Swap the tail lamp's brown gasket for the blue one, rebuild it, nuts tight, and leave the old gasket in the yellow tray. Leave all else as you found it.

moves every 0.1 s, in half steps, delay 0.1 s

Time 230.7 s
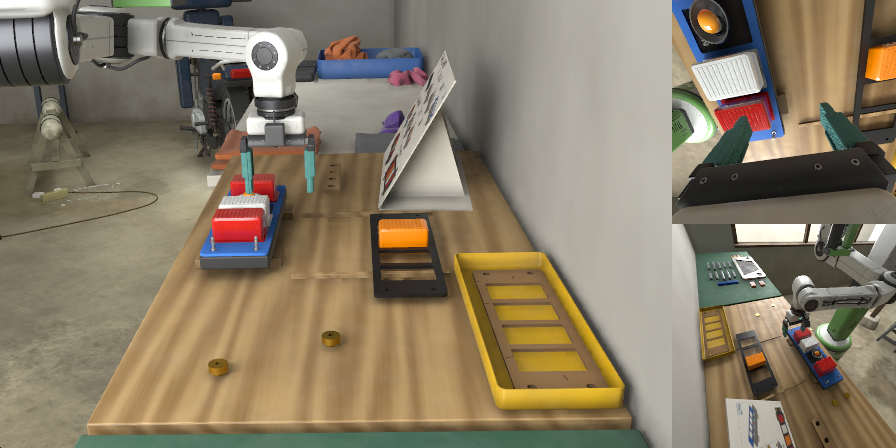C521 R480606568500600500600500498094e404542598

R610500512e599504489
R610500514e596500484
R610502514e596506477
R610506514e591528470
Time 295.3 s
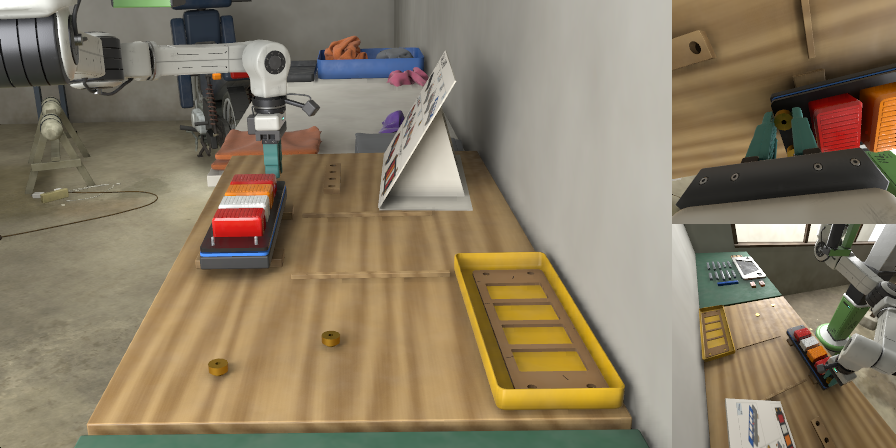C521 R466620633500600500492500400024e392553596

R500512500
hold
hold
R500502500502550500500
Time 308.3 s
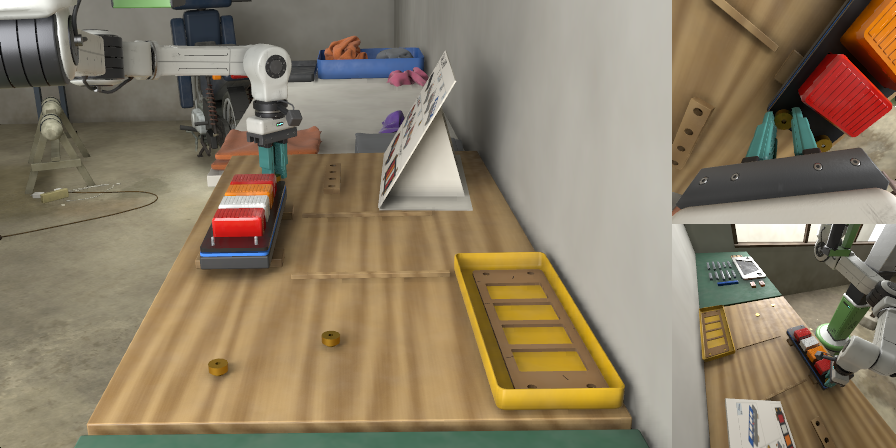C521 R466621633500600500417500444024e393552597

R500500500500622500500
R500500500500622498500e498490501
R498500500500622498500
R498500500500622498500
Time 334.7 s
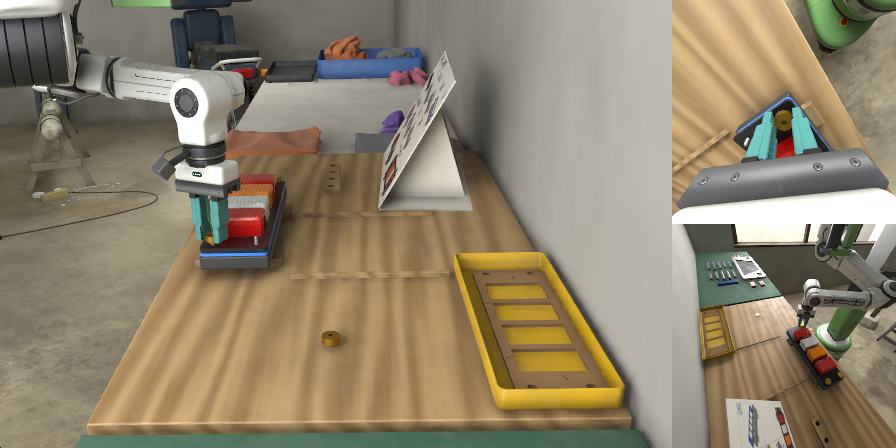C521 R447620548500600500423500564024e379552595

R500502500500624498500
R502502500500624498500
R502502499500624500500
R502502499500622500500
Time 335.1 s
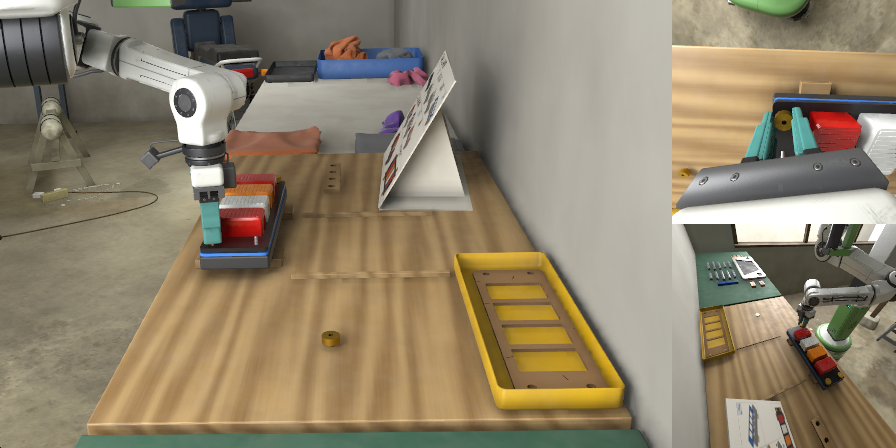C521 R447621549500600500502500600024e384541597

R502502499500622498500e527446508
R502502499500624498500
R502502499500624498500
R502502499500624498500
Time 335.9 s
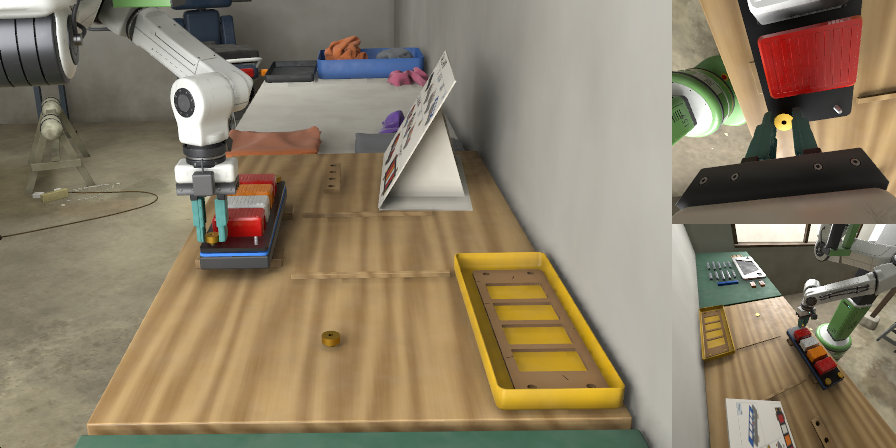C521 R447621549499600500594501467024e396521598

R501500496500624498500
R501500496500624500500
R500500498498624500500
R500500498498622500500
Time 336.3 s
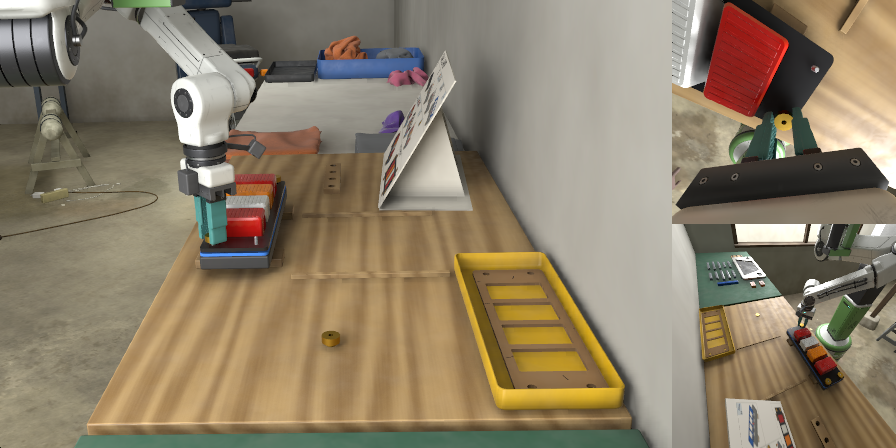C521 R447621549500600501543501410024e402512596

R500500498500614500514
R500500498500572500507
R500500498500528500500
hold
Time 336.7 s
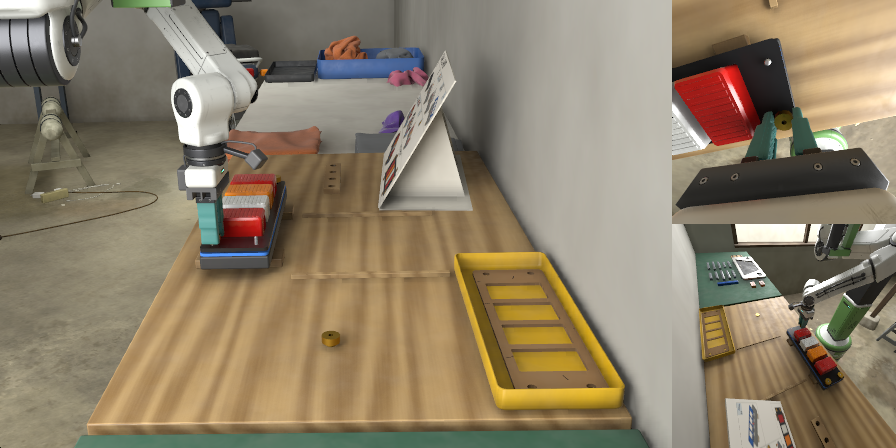C521 R447621548500600501490501401031e406508595

hold
hold
R500500500500492500500
R500500500500450500500e466538513
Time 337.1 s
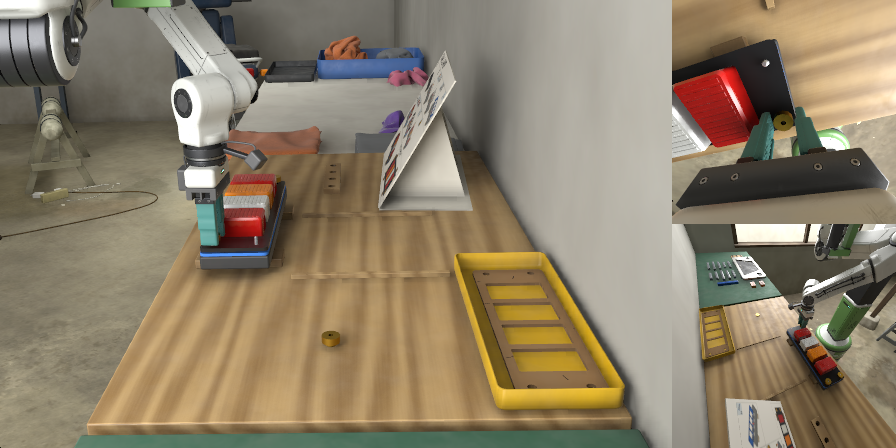C521 R447621548500600501492501400031e406508595

R500500500500406500500
R498498500500382500500
R500498500500378500500
R498500500500378500500
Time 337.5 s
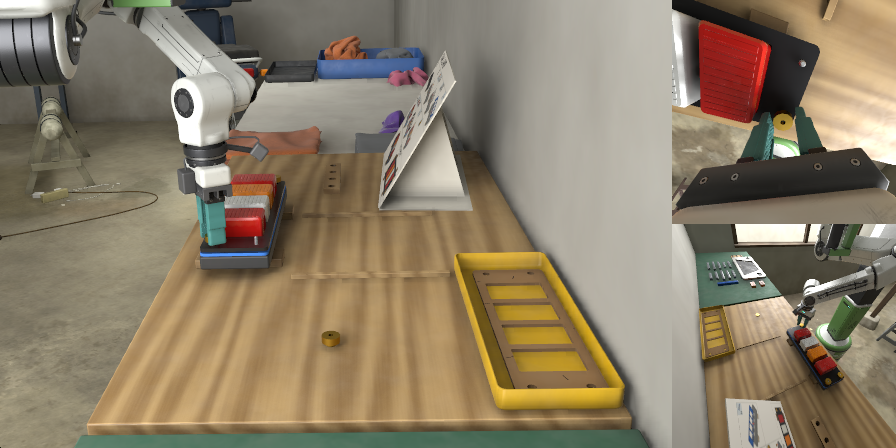C521 R447620548500600500564500423031e398518598

R500500500500378500500
R500498500500380500500
R500498502500380500500
R500500500500378500500
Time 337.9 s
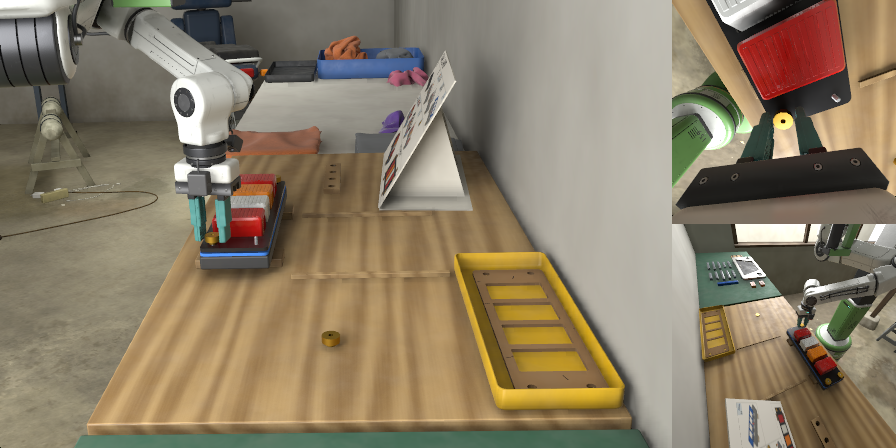C521 R447620549500600500599500512031e391527598

R500500500500378500500
R498500500500378500500
R500500498500378500500
R500500498500378502500e485546494
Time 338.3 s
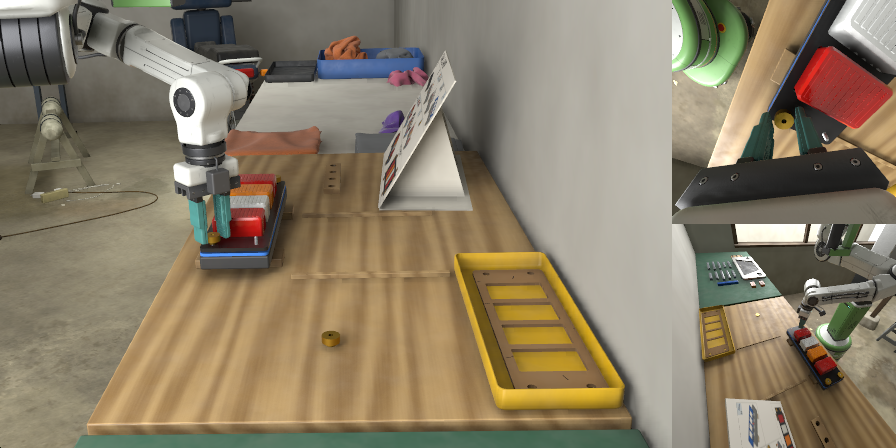C521 R447620548500600500562500578031e385538598

R500500500500378502500
R500500500500378500500
R500500500500380500500
R500500500500384500500e485534492
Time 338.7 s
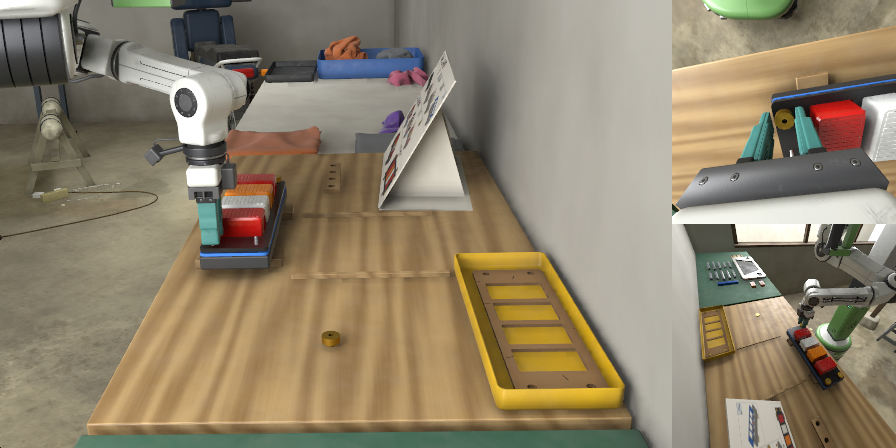C521 R447620548500600500478500598031e381549596

R498500500500386500500
R500498500500386500500
R500500500500382500500e483552484
R500500500500380502500
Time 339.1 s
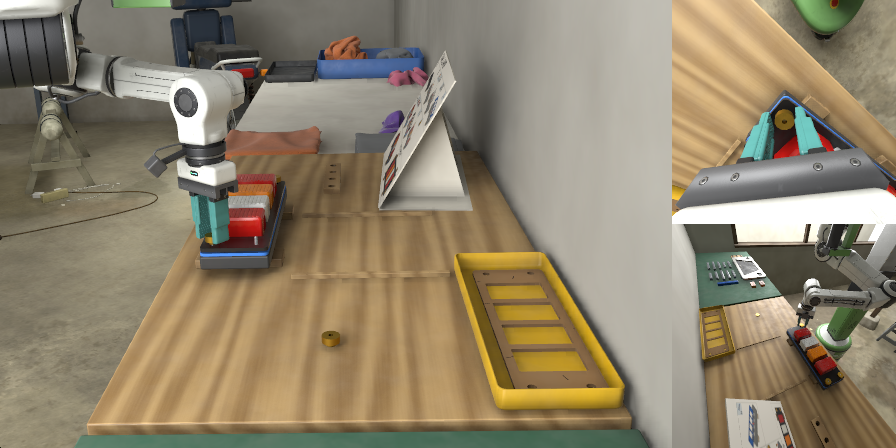C521 R447620549500600500413500548031e377557593

R500500498500378502500
R500500500500378500500
R500500500500382500468e488558473
R500500500500418500500
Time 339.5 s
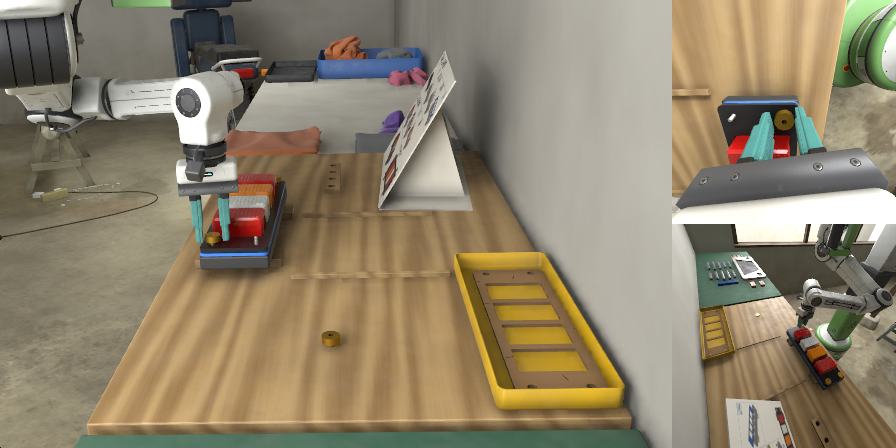C521 R447620548500600500407500463031e375570587

R500500500500466500500
hold
hold
hold
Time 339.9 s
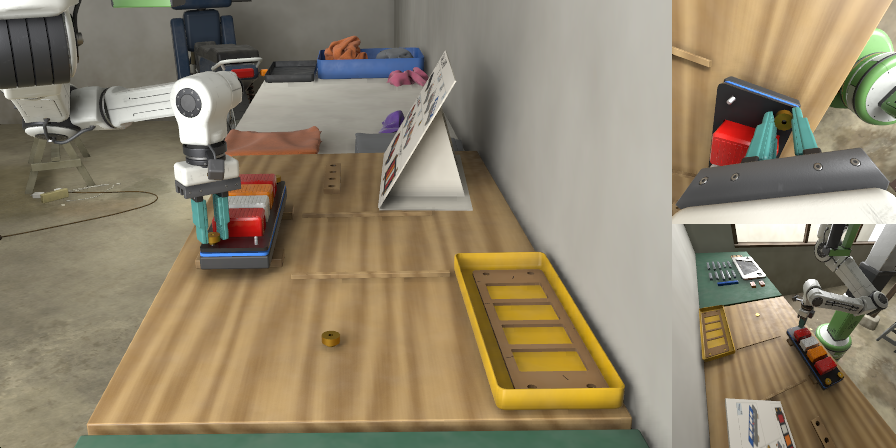C521 R447620548500600500413500450024e374572586

R500500500500502500500
R500500500502540500500
R500500500502588500500
R500500500500614500500
R500500500500620500500e514434528
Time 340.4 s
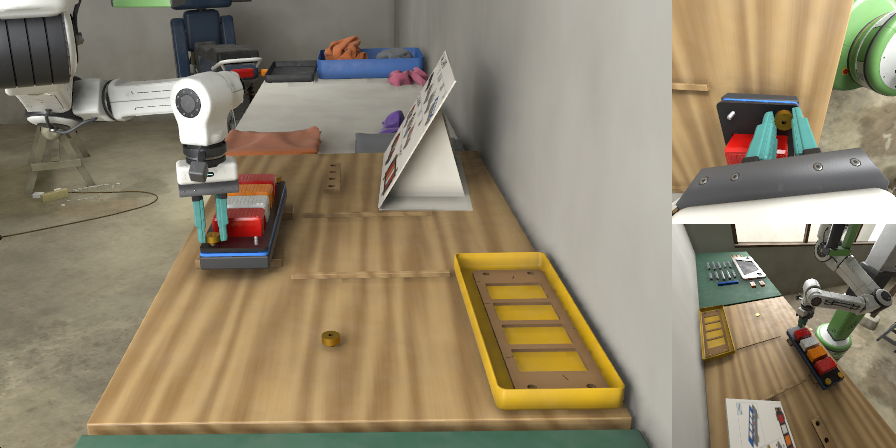C521 R447620548500600500400500499024e376565590

R500498500500622500500
R500498500500622500500
R502498500500622500500
R502498500500622498500e519440517
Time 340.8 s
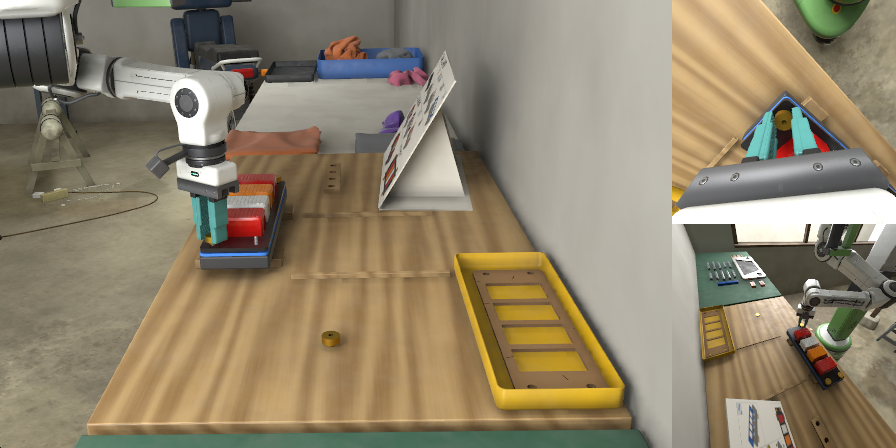C521 R447620548499600500437499577024e380552595

R502498500500622498500
R502498499500622498500
R502498499500622500500
R502498499500622500500e529446509
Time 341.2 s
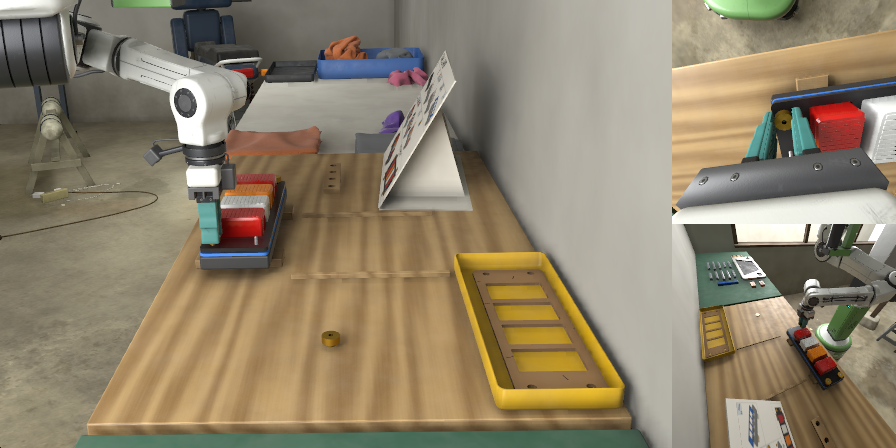C521 R447621549499600500520500598024e384541597

R502498499500622498500
R502498499500622498500
R500498498498622500500
R500498498500622500500
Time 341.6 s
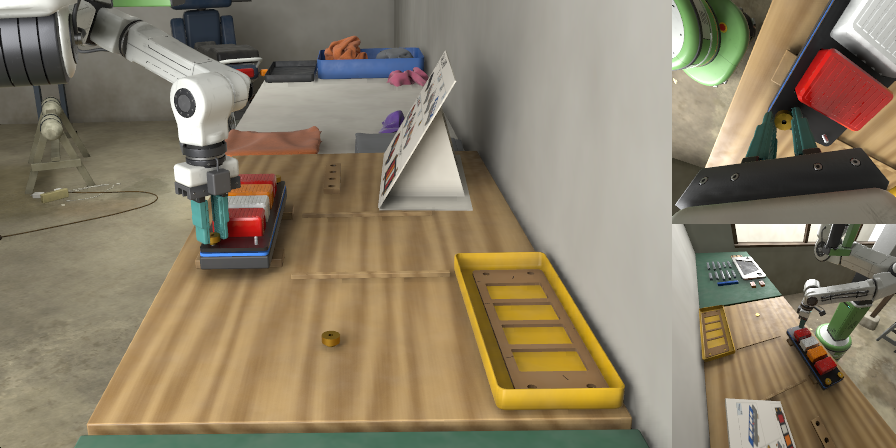C521 R447621549499600500593500536024e389530598

R501498496500622498500e531450499
R501498496500622500500
R501498496498620500500
R500498498498622500500
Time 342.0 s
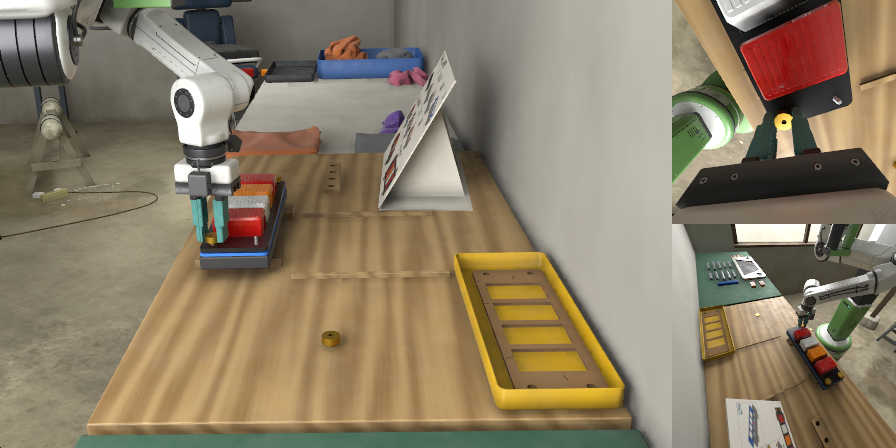C521 R447621549500600501592501460024e396520598

R500498498500622500500
R500498498500622500500
R499498498498622500500
R499498498500618500515
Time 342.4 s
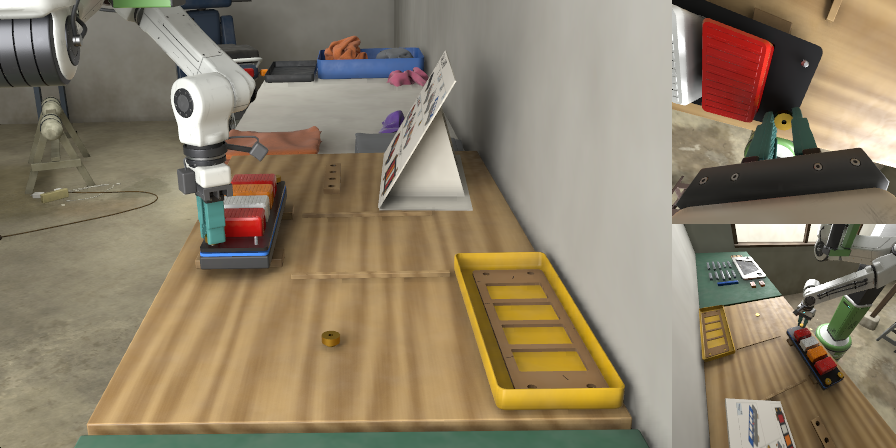C521 R447621549500600500526500404024e402513597

R499498498500582500508
hold
R499498498500506500500
hold
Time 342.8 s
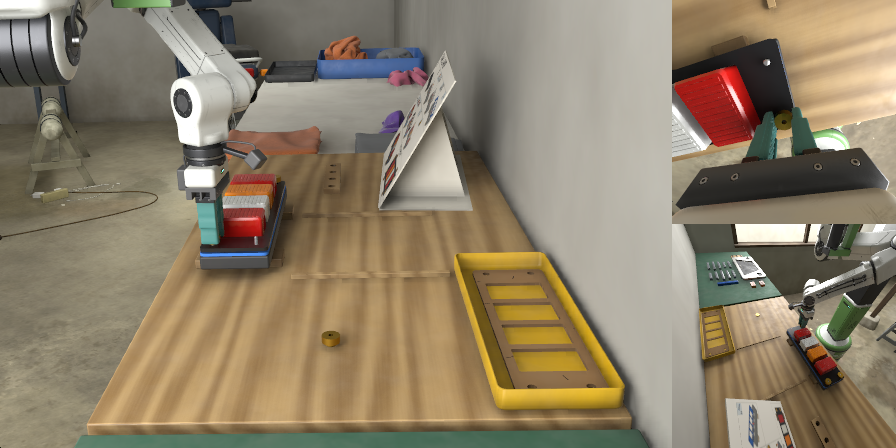C521 R447621549500600501490501401024e404510596

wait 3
R500500500500500500500
hold
hold
R500500500500450500500e467540511
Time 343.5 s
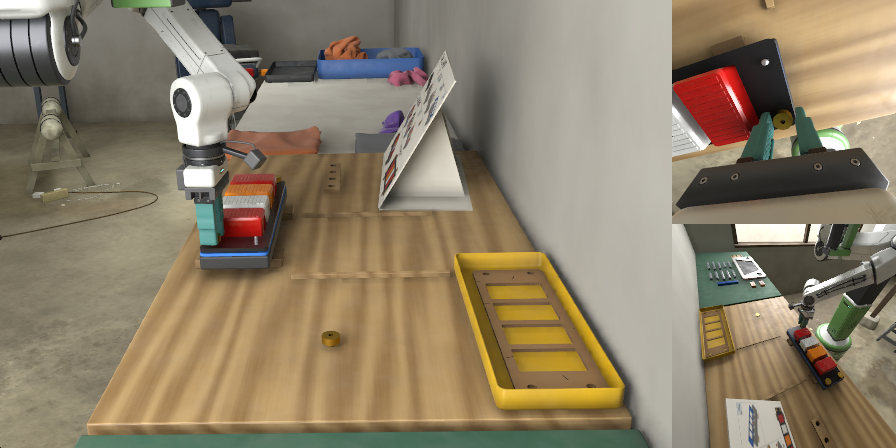C521 R447620548500600501490501401032e404510596

R500500502500400500500
R500500502500380500500
R502500500500380500500
R500500500500378500500
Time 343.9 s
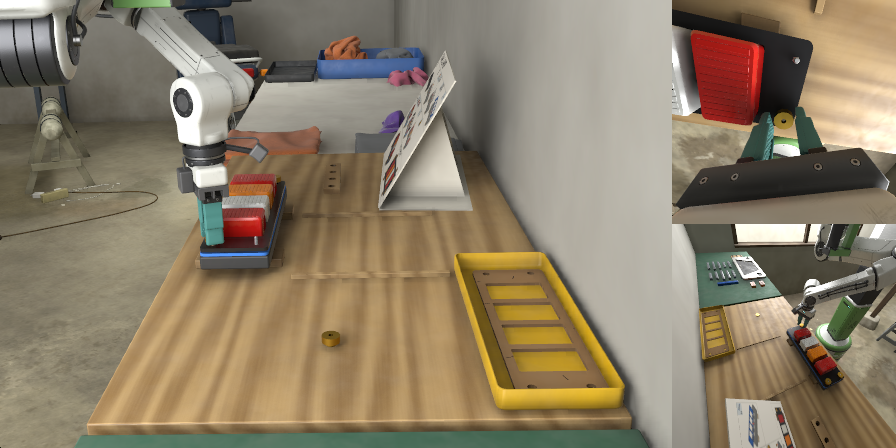C521 R447621548500600500555500416032e396520598

R500500500500378500500
R500500500500378500500
R500500500500378500500
R500500500500378500500
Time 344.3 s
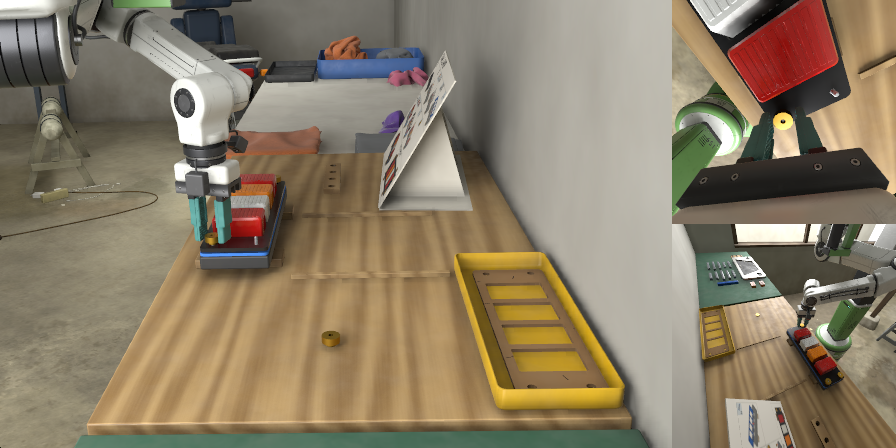C521 R447621549500600500600500501032e389530598

R498500500500380500500
R500500500500380500500
R500500500500378500500
R500500500500378502500e481546493
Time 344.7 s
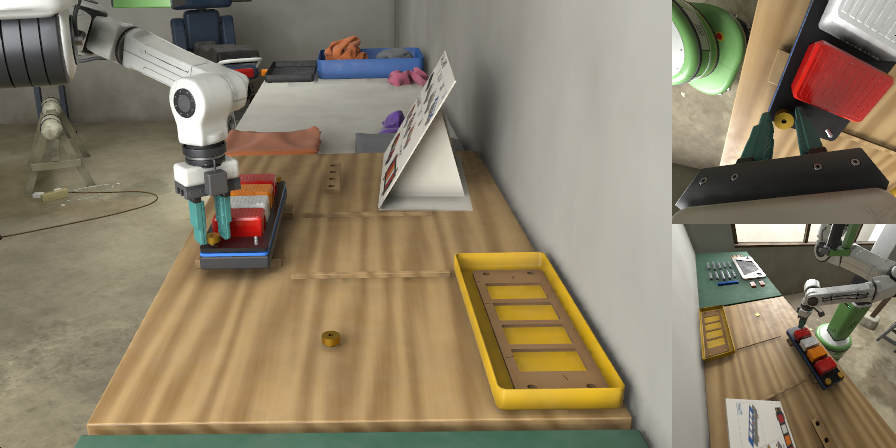C521 R447621549500600500571500571032e384541597

R500498500500380502500
R500500500500384500500
R500500500500386500500e488534491
R498500500500384500500
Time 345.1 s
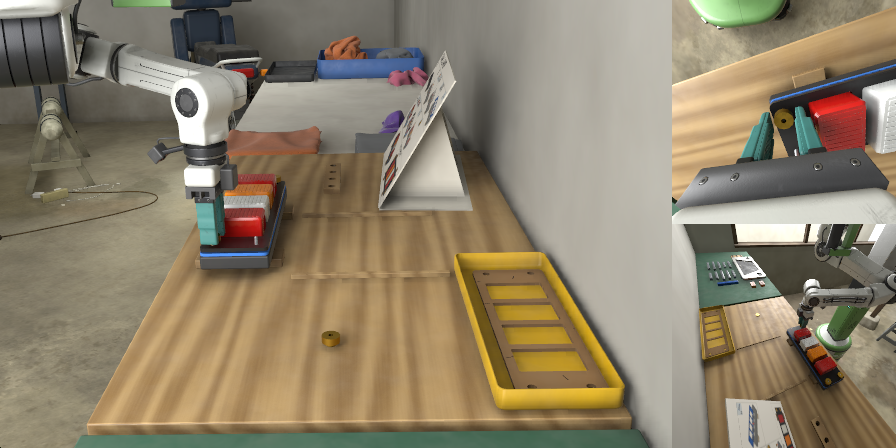C521 R447621549500600500492500600032e380550595

R500500500500382500500
R500500498500380500500
R500500500500378500500e486554480
R500500500500378500500
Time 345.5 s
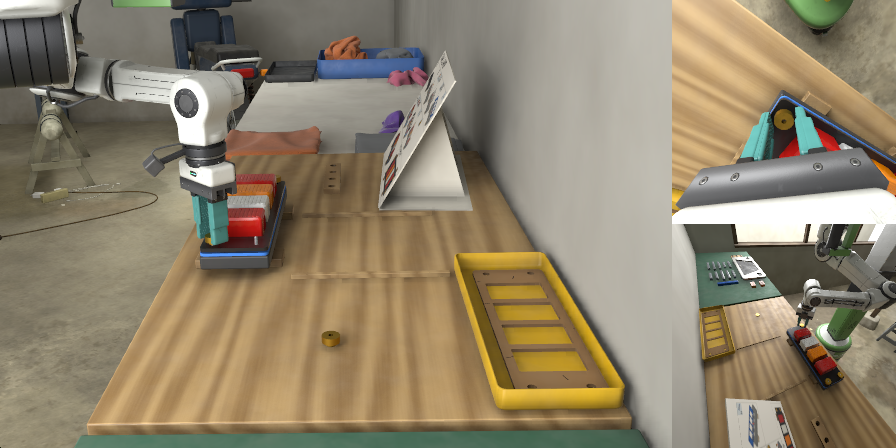C521 R447621549500600500419500558032e376561592

R500500500500378502500
R500500500500378502500
R500500500500382500468
R500500500500420500500e495540478
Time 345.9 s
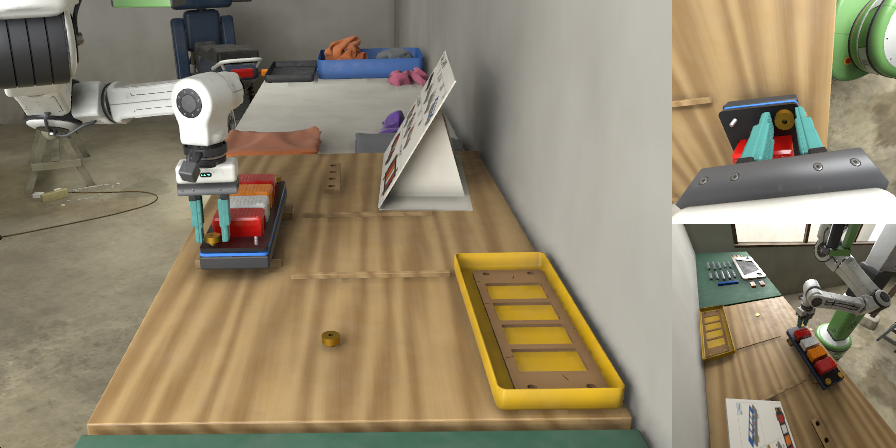C521 R447621549500600500404500473032e374575585

R500498500500466500500
hold
hold
hold
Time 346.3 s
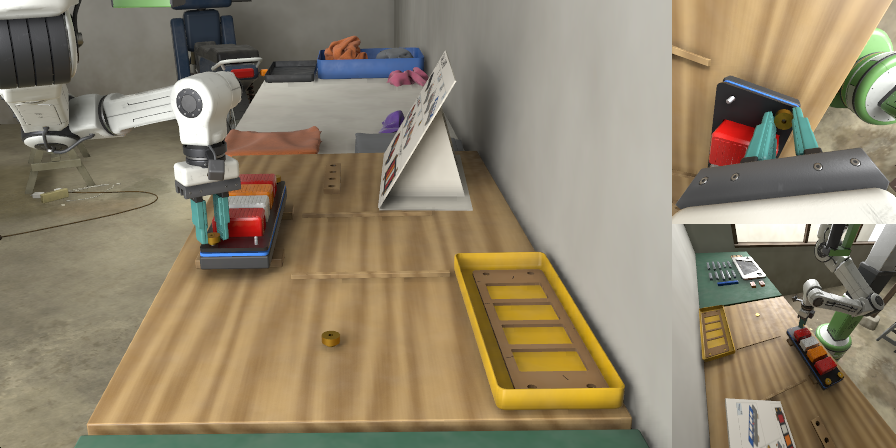C521 R447621549500600500414500449025e374576584

R500500500500504500500
R500500500500540498500
R500500498500586498500
R500500498500614500500e513436534
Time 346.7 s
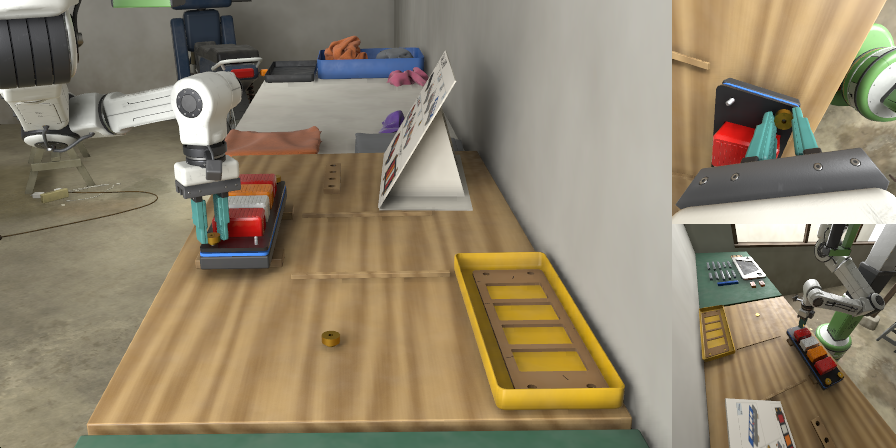C521 R447621549500600500403500477025e374572586

R500500500500622500500
R500500500500622498500
R500500500500622498500
R500498500500622498500e520434521
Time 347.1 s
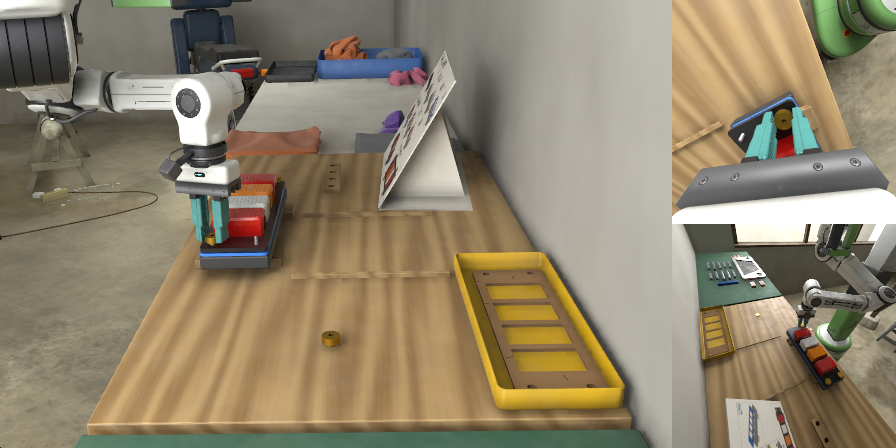C521 R447621549500600500415500552025e377559592

R500498500500622498500
R500498500500622498500
R500498500500622500500
R500498500500622500500
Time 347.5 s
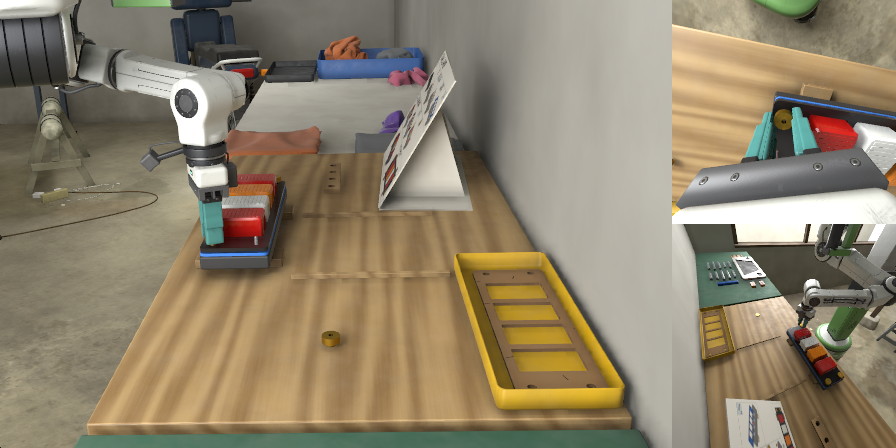C521 R447621549500600500487500599025e381546596

R500498500500620500500
R500498500500620500500e527446508
R500498500500622498500
R500498500500622498500
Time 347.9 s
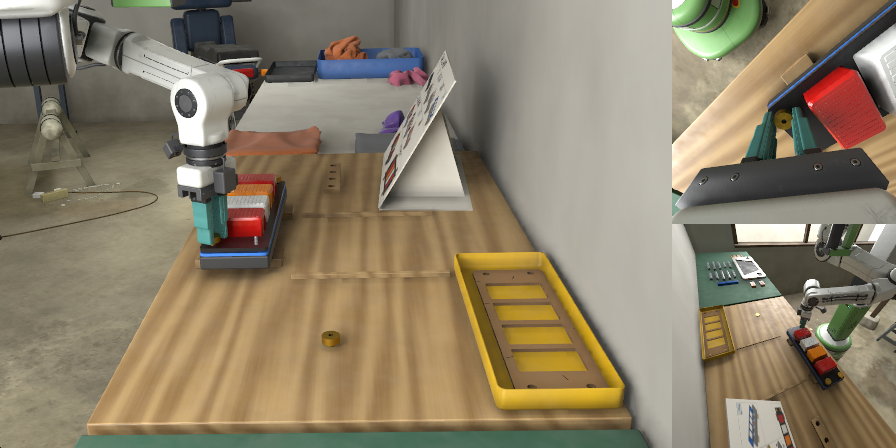C521 R447621549500600500576500565025e386535598

R500498500500622498500
R500498500500622498500
R500498500500622498500e529452499
R500498500500622498500
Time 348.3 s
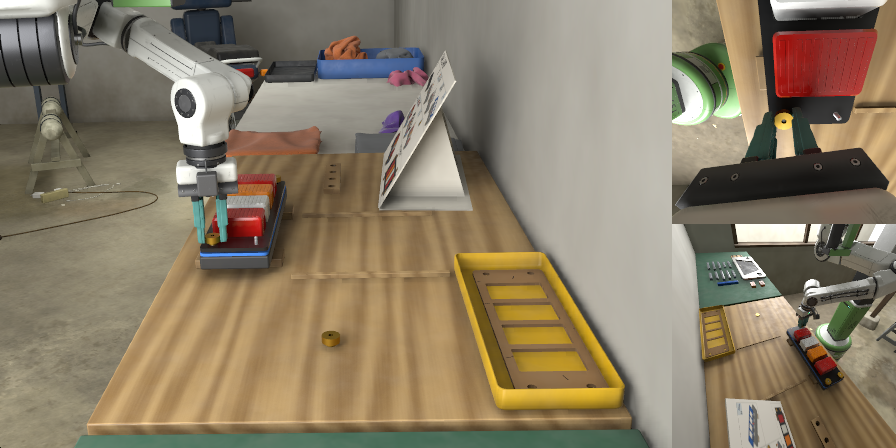C521 R447621549499600500598501481025e392526598

R500498500500622498500
R502498500500622498500
R502498500500622498500
R502498500500622498500
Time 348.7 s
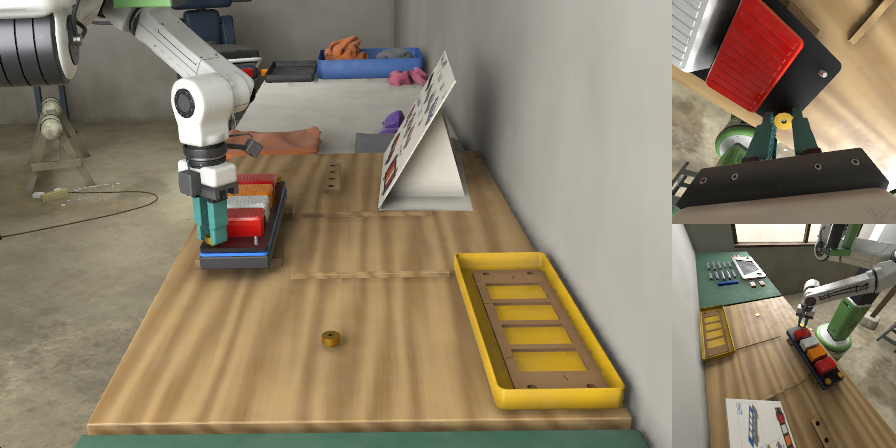C521 R447621549499600500557501418025e399517598

R502498500500618498515e531456491
R502498500500582498507
R502498500500534500500
hold
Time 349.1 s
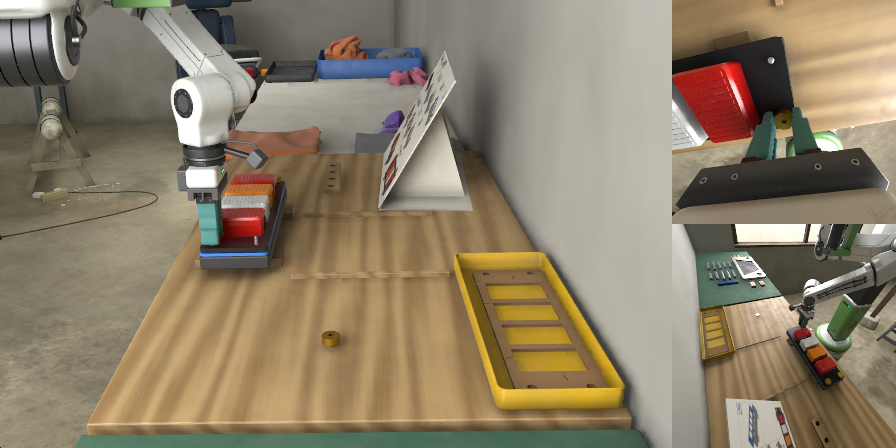C521 R447621549500600500491500400025e403511596

R502498500500500498500
hold
R498500500500496500500
R499500498500460500500
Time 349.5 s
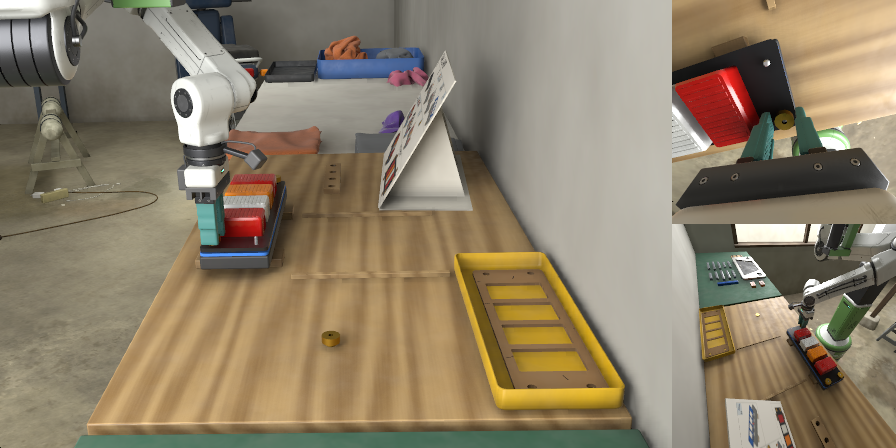C521 R447621549500600501490501401032e403511596

R500500500500412500500
R500500500498386500500
R500500500498380500500
R498500500500378500500
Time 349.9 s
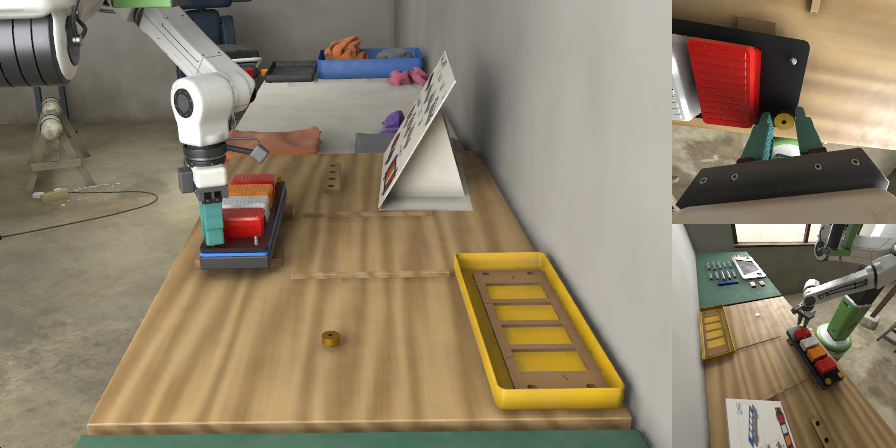C521 R447621549500600500551500414032e397518598

R500500500500378502500
R500500500500378500500
R500500500502378500500
R500498500500378500500
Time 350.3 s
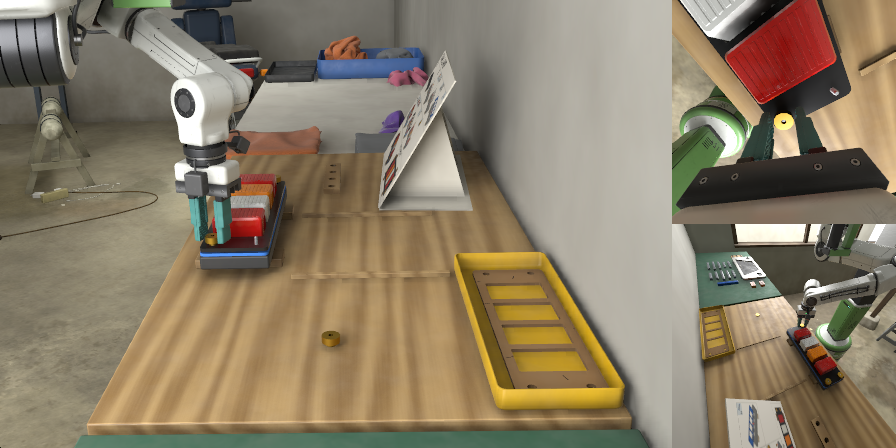C521 R447621549500600500599500485032e391528598

R500500500500378500500e480540499
R498500500500378502500
R500500498500380502500
R500500500500378500500
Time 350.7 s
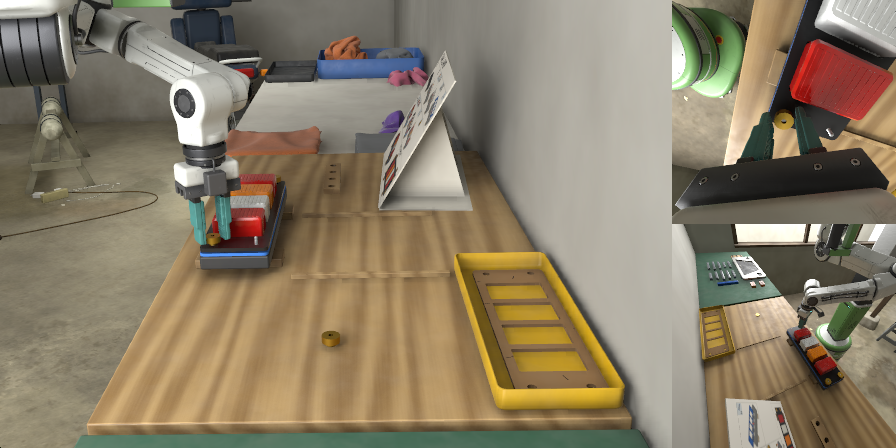C521 R447621549500600500573500568032e386537598

R500500500500378500500
R500500500500378500500
R500500500500378500500
R500500500500380500500
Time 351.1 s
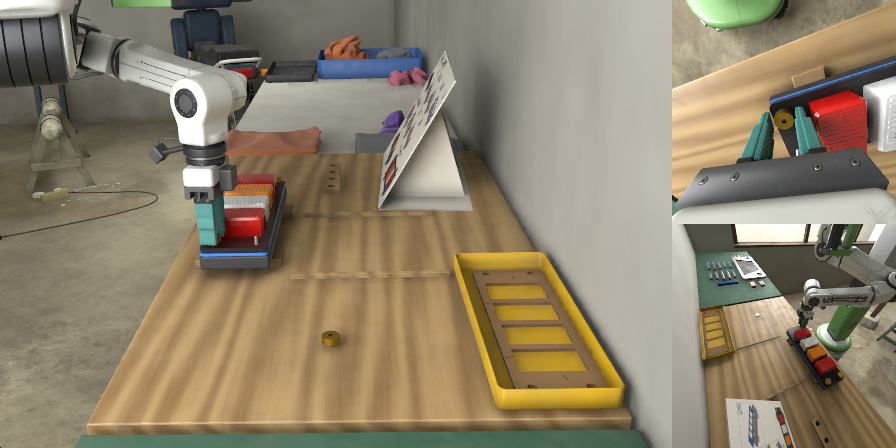C521 R447621549500600500493500600032e380549595

R500500500500380502500
R500500500500378502500e485552484
R500500500500378500500
R500498498500378500500
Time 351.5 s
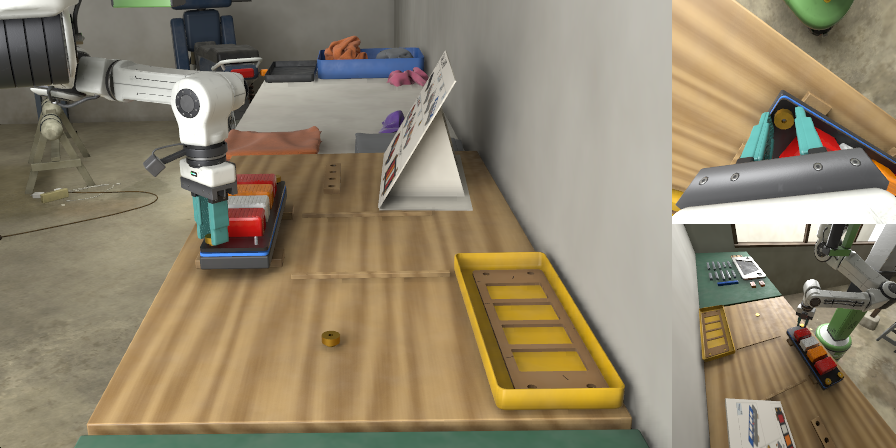C521 R447621549500600500418500558032e376561592

R500500498500378500500
R500500500502378500500
R500500500500382500468e493558470
R500500500500420500500
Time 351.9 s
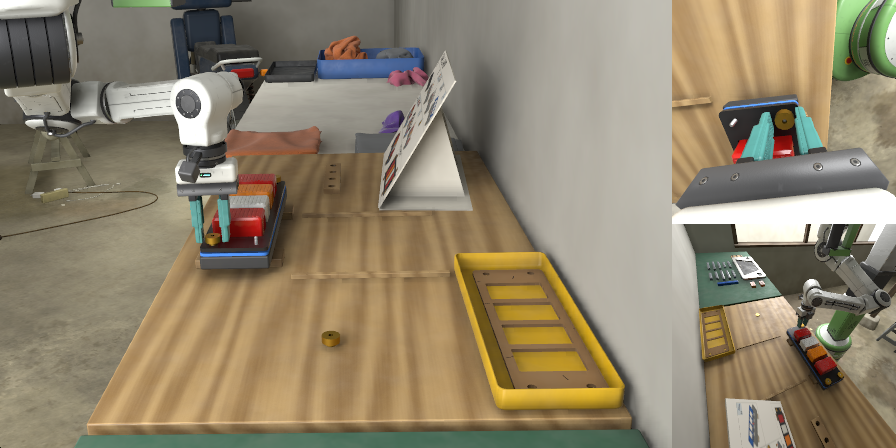C521 R447621549500600500404500473032e374574585

R500500500500466500500
hold
hold
hold
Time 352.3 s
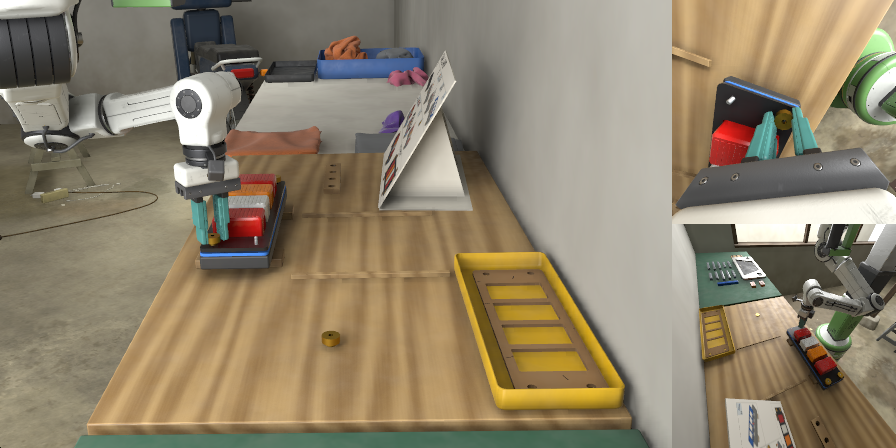C521 R447621548500600500414500449024e374576584

R500500500500500500500
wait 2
R500500500500550500500
R500500500500600500500
R500500500500620500500
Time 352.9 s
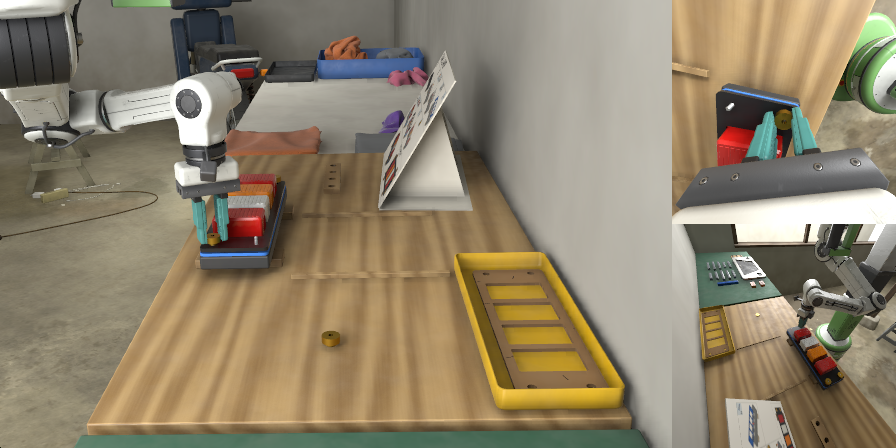C521 R447621548500600500402500482024e374571587

R500500500500622500500e515432532
R500500500500622500500
R502500500500622500500
R502498500500622498500
